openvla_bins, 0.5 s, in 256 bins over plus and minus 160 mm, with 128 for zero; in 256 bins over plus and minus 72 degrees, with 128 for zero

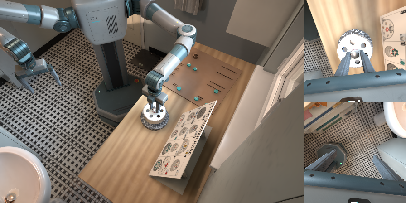R -558 -76 1058, 1 54 84, -94 30 -18, 128. L 14 41 1141, 1 54 84, 82 47 -32, 34. Base. Camera 1088, -1 -55 -84

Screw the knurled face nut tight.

128 128 128 128 128 128 255 128 128 128 127 74 44 68 128 128 128
